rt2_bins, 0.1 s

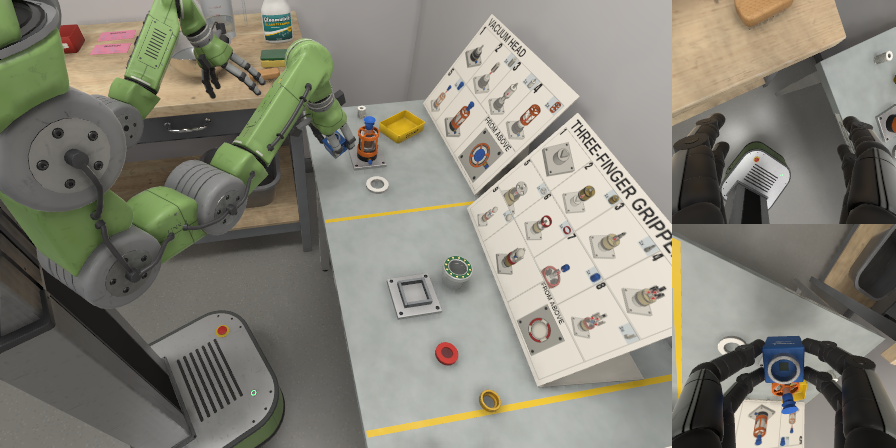R 566 32 115, 33 16 -93, -7 99 15, 38, tips 18 -27 146, 18 27 146, -18 27 146, -18 -27 146. L 457 353 138, 35 -3 -94, 59 -77 25, 126, tips 18 74 147, 18 -74 147, -18 -74 147, -18 74 147. Base. Camera 152 -595 690, 36 54 -76, 83 -56 0

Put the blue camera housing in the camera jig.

0 125 109 131 121 119 139 208 128 128 128 128 128 128 128 128 128 128 128 128 128 128 128 128 128 128 0 128 128 128 128 128 128 128 128 128 128 128 128 128 128 128
